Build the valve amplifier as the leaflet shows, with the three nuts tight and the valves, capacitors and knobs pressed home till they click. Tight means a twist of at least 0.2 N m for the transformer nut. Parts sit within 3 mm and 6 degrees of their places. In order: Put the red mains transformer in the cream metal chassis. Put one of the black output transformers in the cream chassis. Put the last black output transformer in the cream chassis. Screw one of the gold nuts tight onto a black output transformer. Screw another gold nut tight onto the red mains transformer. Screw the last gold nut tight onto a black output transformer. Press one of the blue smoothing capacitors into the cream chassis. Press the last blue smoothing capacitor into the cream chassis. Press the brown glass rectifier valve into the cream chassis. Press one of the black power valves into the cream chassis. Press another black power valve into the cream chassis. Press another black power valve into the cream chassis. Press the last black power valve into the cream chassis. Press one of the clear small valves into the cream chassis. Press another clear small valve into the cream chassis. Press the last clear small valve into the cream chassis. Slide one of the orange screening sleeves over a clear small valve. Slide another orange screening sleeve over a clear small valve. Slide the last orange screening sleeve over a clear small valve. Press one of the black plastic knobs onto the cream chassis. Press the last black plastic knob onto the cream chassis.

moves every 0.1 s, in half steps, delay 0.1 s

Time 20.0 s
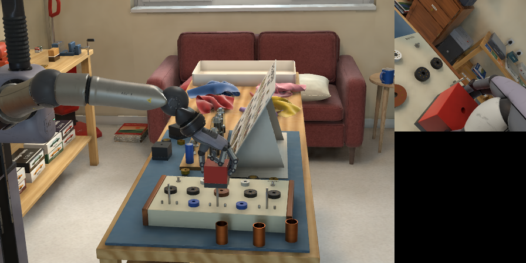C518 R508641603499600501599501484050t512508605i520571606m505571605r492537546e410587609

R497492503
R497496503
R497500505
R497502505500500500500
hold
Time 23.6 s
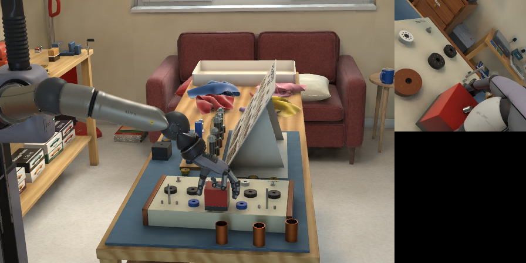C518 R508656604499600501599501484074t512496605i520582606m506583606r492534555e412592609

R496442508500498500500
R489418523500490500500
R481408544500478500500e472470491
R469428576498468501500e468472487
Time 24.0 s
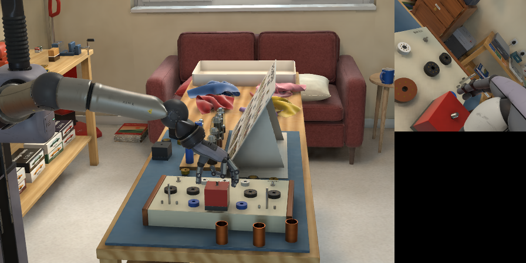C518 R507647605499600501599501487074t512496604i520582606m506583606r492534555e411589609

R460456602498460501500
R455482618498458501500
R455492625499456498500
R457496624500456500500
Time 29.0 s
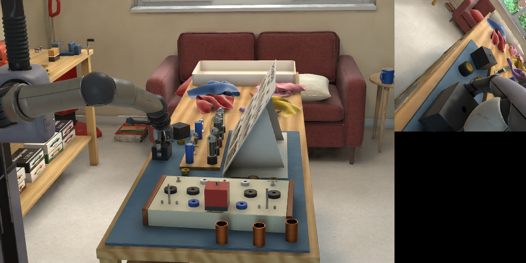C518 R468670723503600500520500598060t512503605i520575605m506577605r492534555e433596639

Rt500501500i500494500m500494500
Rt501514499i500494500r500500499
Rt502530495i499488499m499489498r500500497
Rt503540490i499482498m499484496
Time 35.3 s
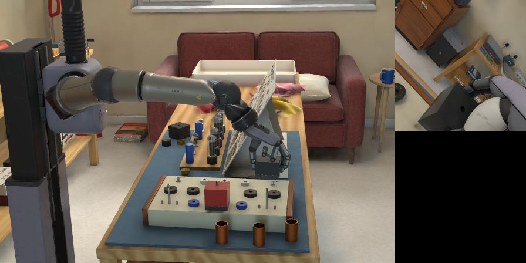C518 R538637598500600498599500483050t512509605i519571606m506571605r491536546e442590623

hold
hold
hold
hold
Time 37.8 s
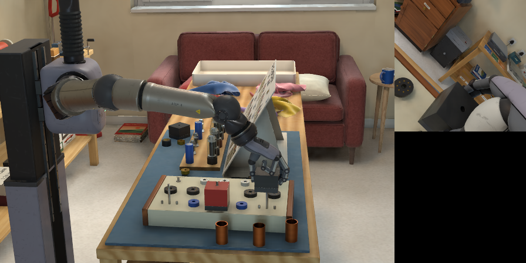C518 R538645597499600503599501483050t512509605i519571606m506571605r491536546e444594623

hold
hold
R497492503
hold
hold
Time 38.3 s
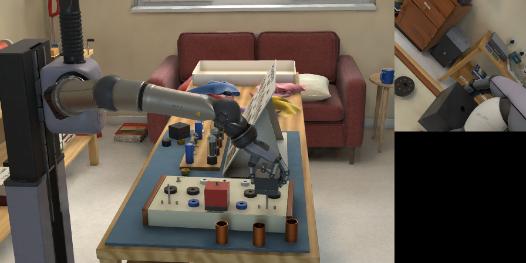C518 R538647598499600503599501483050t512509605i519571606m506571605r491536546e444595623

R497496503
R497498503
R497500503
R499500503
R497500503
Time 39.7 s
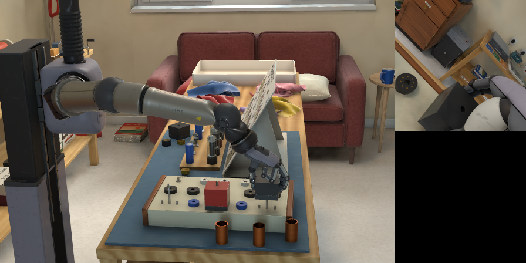C518 R538651598499600503599501483050t512509605i519571606m506571605r491536546e445596623

R496520501
R496512501
R496508501
R497508503
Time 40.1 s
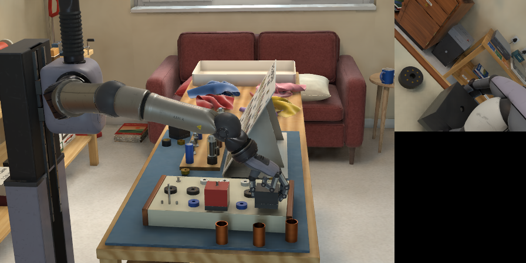C518 R538656597499600503599501483050t513509605i521571606m505571605r491536546e445598623

R497508503
R497508503
hold
hold
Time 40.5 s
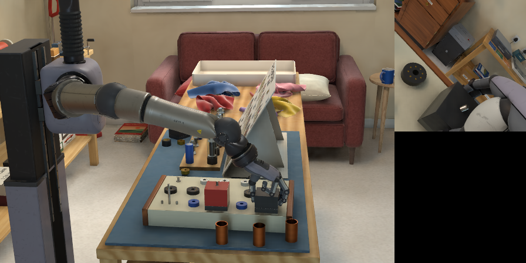C518 R538659598499600503599501483050t513509605i521571606m505571605r491536546e445599623

hold
R497502503t501520497i499490499m500490498
Rt500501500i500500501m500499500
Rt500499500i500502500m500501500
R499502503t500498500i500502500m500502500
R499502503t500497500i500503500m500503500
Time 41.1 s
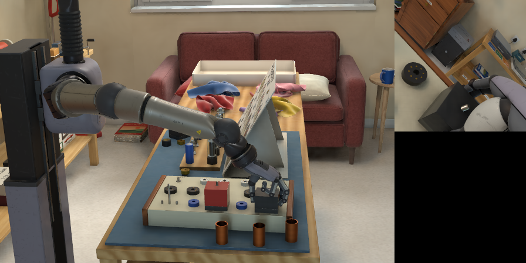C518 R538659598500600503599501483053t513507605i520573606m505573605r491536546e445600623

Rt500490499i500507500m500507500r500499502
Ri500508500m500509500r501498504
Rt500495500i500504500m500504500r501497505
Ri499499500m500499500r501499507
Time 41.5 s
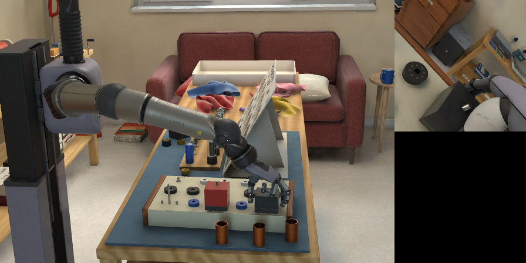C518 R538659598499600503599501483068t513499604i521580606m505580605r491535548e446600623

R499498503t500501501r500500507
R499482503t500502500r500500506
R499454503r500501505
R496420512500496500500r500501501
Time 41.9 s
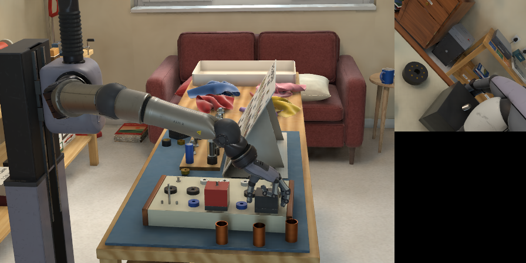C518 R538659598499600503599501483068t513499605i520579606m505579605r492533556e445600623

R487398532500490500500r500500498
R474402561500484500500e458446487
R466428594498482501500e443450481
R459458617498480501500
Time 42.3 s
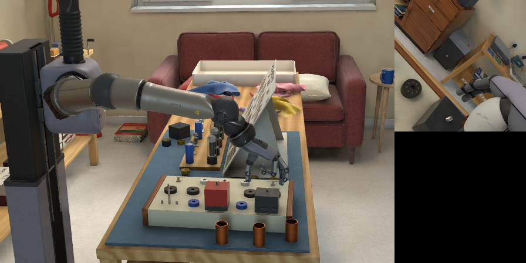C518 R537644602499600503599501488067t513500604i520579606m505579605r492534556e442592622

R457478630498480501500
R455490635500480500500
R455498635500480500500
R455502635500478500500
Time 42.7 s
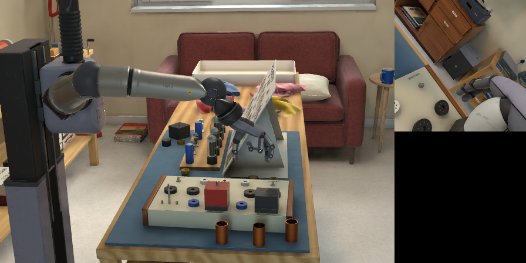C518 R530639623499600502600501499067t513500604i520579606m505579605r492533556e432585620

R457502635500478500500e483476506
R457498635500478500500e489474510
R455496635500480500500e497472516
R453496636500480500500e503466522
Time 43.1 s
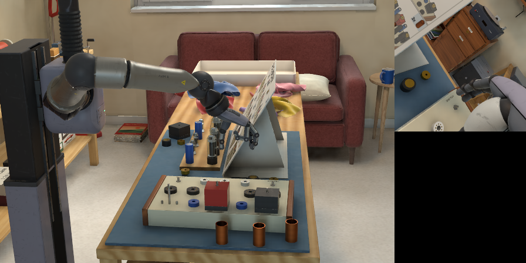C518 R522640646499600501599501512067t513500604i520579606m505579605r492533556e429580621

R451498637500480500500e508462529
R452498634498480501500e514460535
R452498634498478501500
R454498634500478500500
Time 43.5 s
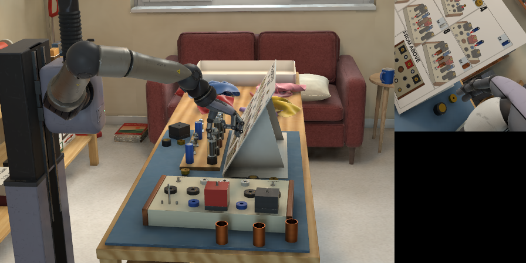C518 R514639669500600500597500524067t513500604i520579606m505579605r492533556e430573626

R458500632500478500500
R457500630500480500500e533462561
R458500632500480500500e534466564
R456498633500480500500e534468571
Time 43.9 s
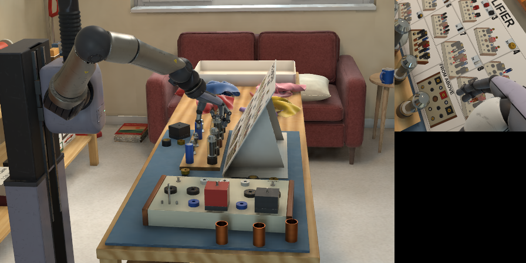C518 R507639692500600499593501536067t513500604i520579606m505579605r492533556e435565635

R458496634500480500500e533470580
R457496635500480500500e533472586
R455500637500478500500e531476591
R453506636499478498500e530480595
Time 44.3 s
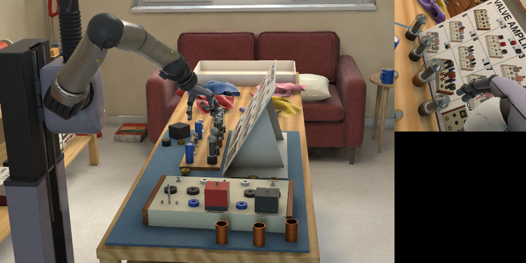C518 R500639715500600499588501547067t513500604i520579606m505579605r492533556e440560649

R455512635499480498500
R456516633499480498500
R457520635500480500500
R456524633500478500500e526510603
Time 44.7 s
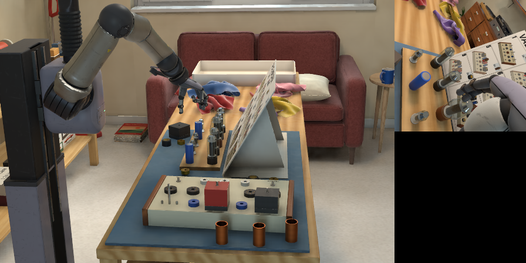C518 R492640738501600498582501557067t513500604i520579606m505579605r492533556e445557666

R455528631502480499500e524518602
R458536622502480499500
R461544610501480497500
R467554585499484498500e516534579
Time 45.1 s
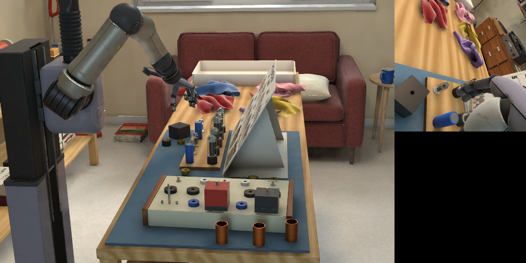C518 R485645761501600498574501567067t513500604i520579606m505579605r492533556e449559684

R479562551500488500500e524540553
R489554523e527538525
R497534505e520522508
Re509510501
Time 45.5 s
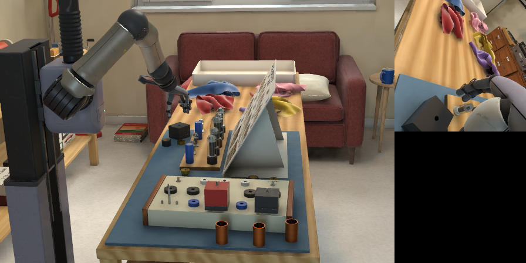C518 R480655772502600497569501573067t513500604i520579606m505579605r492533556e453565695

hold
hold
hold
hold
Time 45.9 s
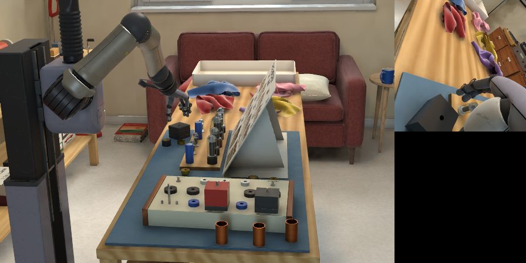C518 R480657772502600498568500573067t513500604i520579606m505579605r492533556e454567696

hold
R501500497
R503500497
hold
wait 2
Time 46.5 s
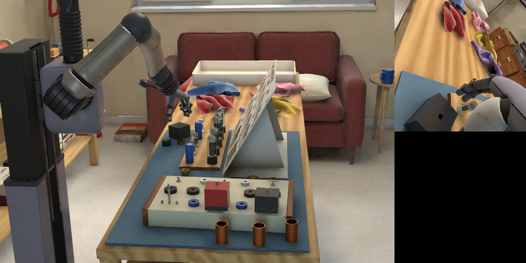C518 R481657772502600498568500573067t513500604i520579606m505579605r492533556e454567695

R503510501499500498500t500498500i500502500m500502500e507510502
R503522503t500496500i500503500m500504500e516520503
R503536503499502498500e530536501
R501546502e537548498
R500552500e542556492
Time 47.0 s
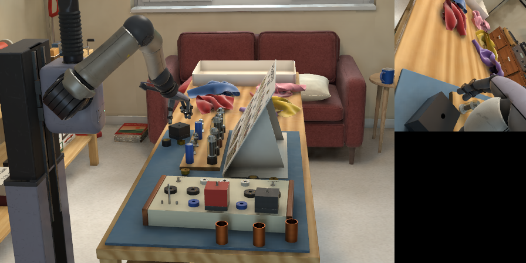C518 R481660772502600497569500573073t513496604i520582606m505582606r492533556e457570696

R500552500e539560491
R500538500e532550489
R501524502e522536490
hold
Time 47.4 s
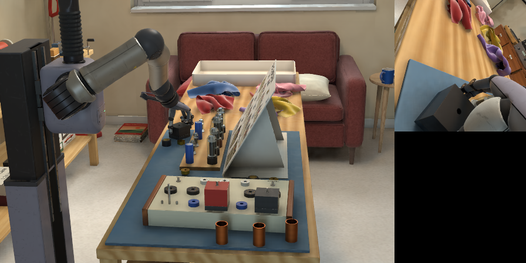C518 R481669772502600497569500572074t513496604i520582606m505583605r492533556e463579694

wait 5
R498500501
hold
hold
Rt500509500i500494500m500492500
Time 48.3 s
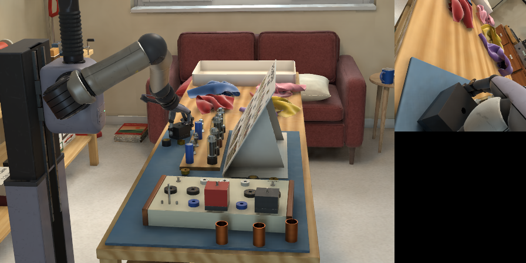C518 R481670772503600498569500572074t513496604i520582606m505583605r492533556e465582694

Rt500512500i500490500m500488500
Rt500511500i500491499m500488500
Rt499511500i500492500m500488500
Rt499499500i500490500
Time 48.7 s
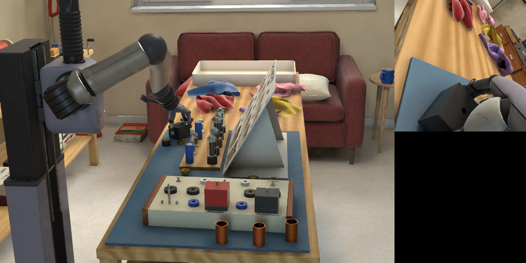C518 R481670772503600498569500572054t513506605i520572605m505572606r492533556e465582694

Rt500506500i500498500m500497499
Rt501522497i499493499m500491497r500500498
Rt502537492i499487498m500486496r500500497
R499494498t503539490i499483497m500482495
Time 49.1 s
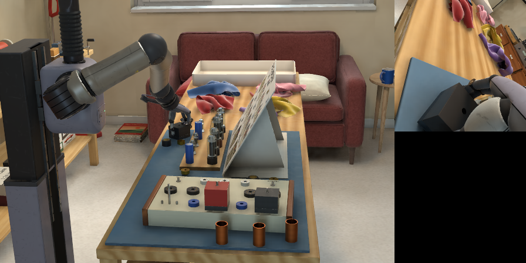C518 R481670772503600497569500572051t513507605i519570605m505570605r492533555e465582694

R500486500t503539490i499481497m500480495r500500497
R500470500
R498450501t503538489r500500498
R496446501r500500498
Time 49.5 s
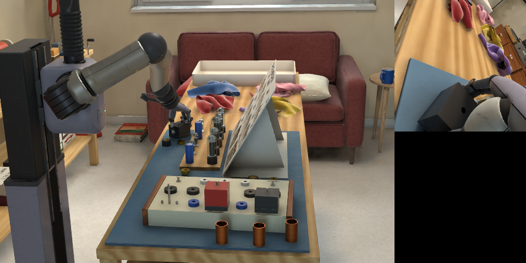C518 R481668772502600497569500572050t513508605i520570605m506570605r492533551e464581693

R496456501
Rr500500498
hold
hold
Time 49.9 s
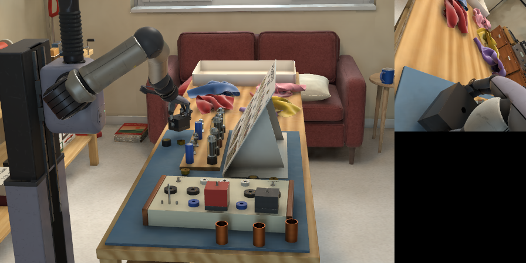C518 R481662772503600497569500572050t513508605i520570605m506571605r492533549e462577692

R501458491502504499500m499479494r500501499
R508424478502510499500
R516400454502516499500
R525402430500520500500r499501499e476454422
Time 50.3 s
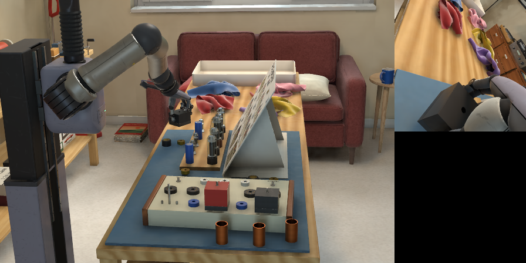C518 R482655770503600498572499570050t513508605i520570605m506570605r492534548e461574690

R533414409500520500500
R538426394501520502500
R538436388501520502500
R535442385498522501500e468484399
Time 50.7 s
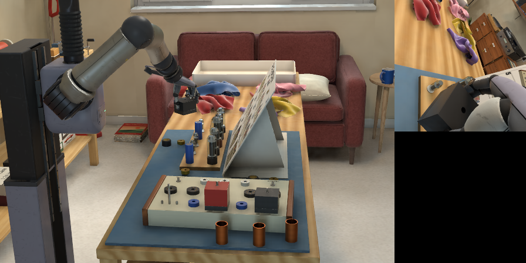C518 R488642755502600498579499561050t513508605i520570605m506570605r491535547e457566675

R530452380498522501500
R526460375498522501500
R520468371500520500500
R511474370500520500500e444510396
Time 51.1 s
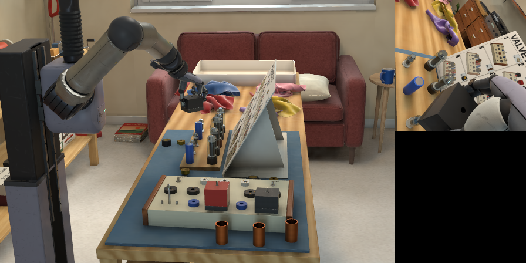C518 R494634734501600498587500550050t513508605i520570605m506570605r491535547e451564657

R505482370500520500500e442520397
R500488369498520501500e437528401
R498492368498520501500
R496492368498520501500t504538489r500501499
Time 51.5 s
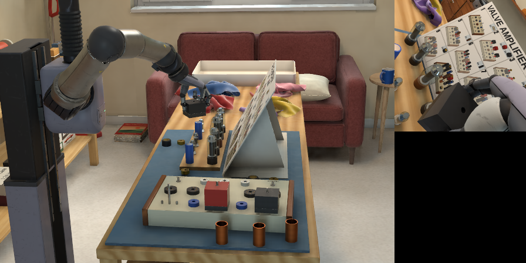C518 R495632710501600498592500539050t513508605i520570605m506570605r491535547e441567638

R494492369500522500500
R494492369500522500500
R496494368498522501500e423566427
R498496368498520501500
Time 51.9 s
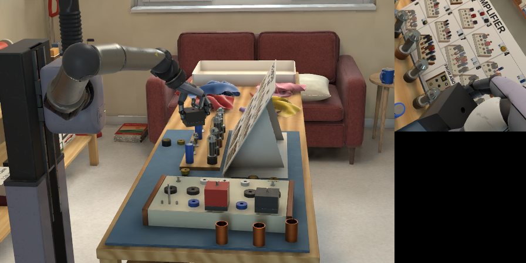C518 R494632687501600498596500527050t514508605i520570605m506570605r491536546e427575623

R500498369498520501500
R501496371498520501500
R497494370498522501500
R492494370498522501500
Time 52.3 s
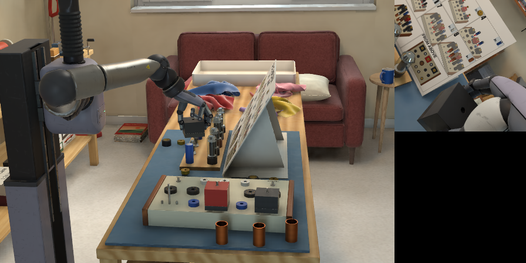C518 R495633664500600498599500515050t514508605i520570605m506570605r491536546e414588613

R483496368498520501500
R477496368498520501500
R468494372498520501500
R461492376498522501500
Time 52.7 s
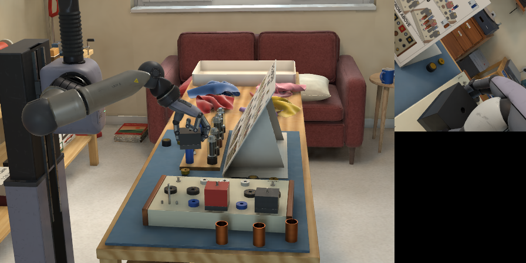C518 R492633641499600498600501503050t515508605i520570605m506570605r491536546e404604608

R453492379498522501500e449582505
R449496378498522501500e451570510
R447506385498520501500e454558513
R454516400498518501500e456554515
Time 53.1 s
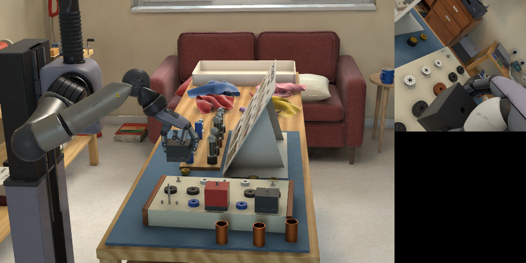C518 R484634619499600499600501491050t515508605i520570605m506570605r491536546e395620608

R468532435498512501500
R484542470498508501500t501538489
R496532493
R501514502
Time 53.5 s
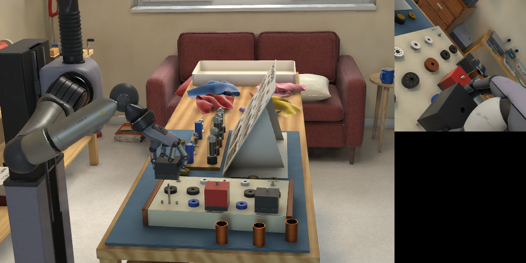C518 R478641608499600499599501484050t514508605i520570605m506570605r491536546e389629611

hold
R499494503
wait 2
R499496504
R497500505500498500500
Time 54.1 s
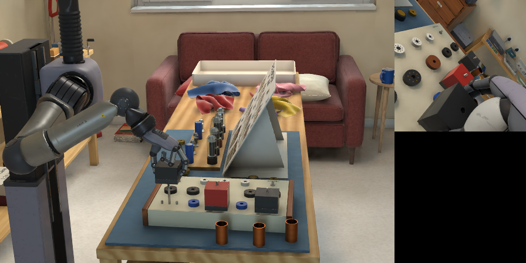C518 R479642608499600498599501483050t514508605i520570605m506570605r491536546e388630611

R497504503
R497502503
R499500503
R499496503
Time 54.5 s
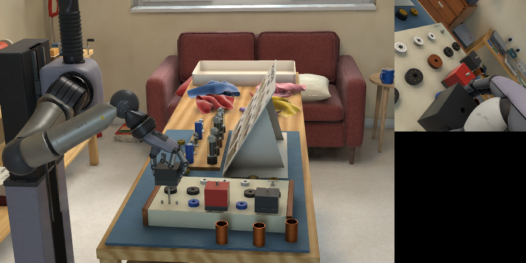C518 R478644608499600499599501484050t514508605i520570605m506570605r491536546e388630612

hold
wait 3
R499490504
R500490506
hold
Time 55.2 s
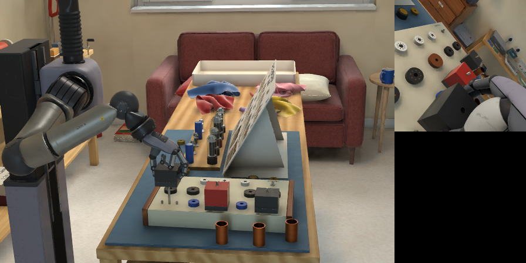C518 R478644608499600499599501484050t514508605i520570605m506570605r491536546e387631612

hold
hold
R499498503
R499502504
R499508503
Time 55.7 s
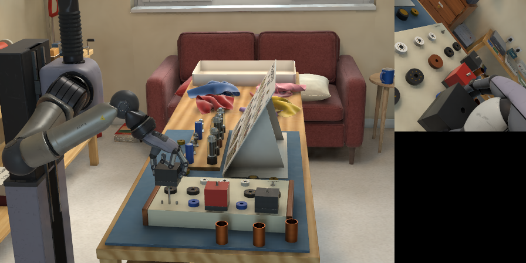C518 R478644608499600499599501484050t514508605i520570605m506570605r491536546e387630612

R499510503
R499506503
hold
hold
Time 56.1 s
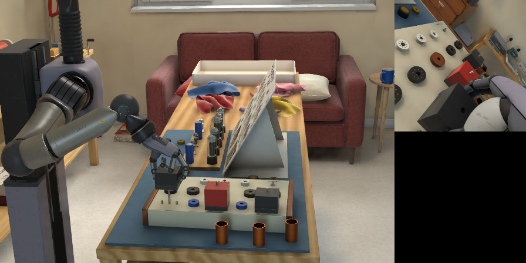C518 R478647608499600499599501484050t514508605i520570605m506570605r491536546e387631612

hold
R499496503
R499502503
R499506503
R499506503
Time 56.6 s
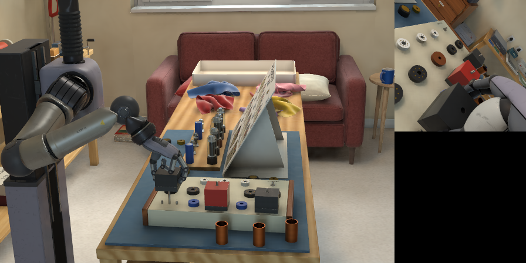C518 R478648608499600499599501484050t514508605i520570605m506570605r491536546e386632612

hold
hold
hold
R497500505
R499500504
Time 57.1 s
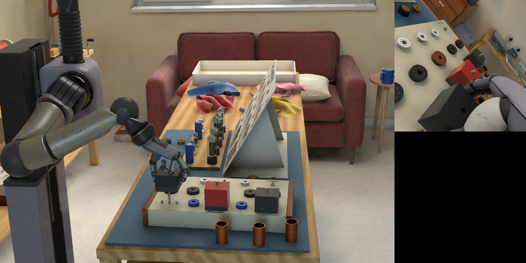C518 R478648608499600498599501484050t513508605i520570605m506570605r491536546e386632613

R502500506
hold
R503500503
R502500499
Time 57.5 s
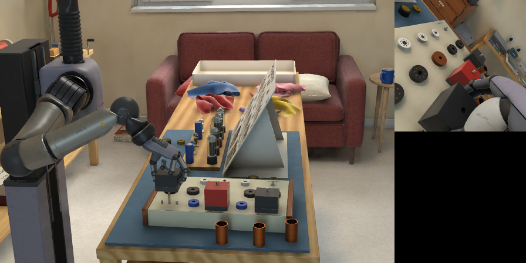C518 R478648609499600499599501484050t513508605i520570605m506570605r491536546e386632612

R501492497
R496488499
R494488502499500498500
R495490504
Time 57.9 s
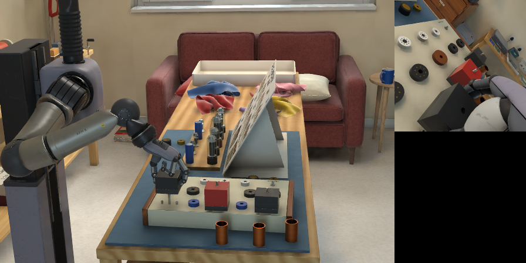C518 R478649608499600499599501484050t513508605i520570605m506570605r491536546e386632612

R496492506
R499492509
hold
R503494508
